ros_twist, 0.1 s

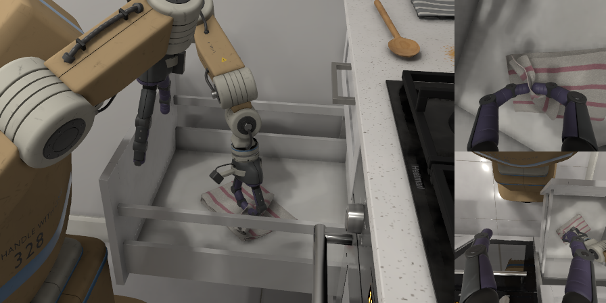R 327 44 834, -12 0 -99, 0 100 0, 126, tips 0 -74 146, 0 74 147. L 454 295 472, 9 -10 -99, -65 75 -13, 0, tips 0 10 130, 0 -7 130. Camera 543 -623 1245, -13 83 -55, 99 15 0

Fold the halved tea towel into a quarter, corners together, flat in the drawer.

right_twist: {linear: {x: 0.000, y: 0.000, z: 0.000}, angular: {x: 0.00, y: 0.00, z: 0.00}}
right_gripper: {position: 0.126}
right_thumb: {thumb_x: 0.000, thumb_y: 0.000, thumb_z: 0.000}
right_index: {index_x: 0.000, index_y: 0.000, index_z: 0.000}
left_twist: {linear: {x: 0.016, y: -0.011, z: -0.025}, angular: {x: -0.04, y: -0.04, z: 0.00}}
left_gripper: {position: 0.000}
left_thumb: {thumb_x: 0.000, thumb_y: 0.000, thumb_z: 0.000}
left_index: {index_x: 0.000, index_y: 0.000, index_z: 0.000}
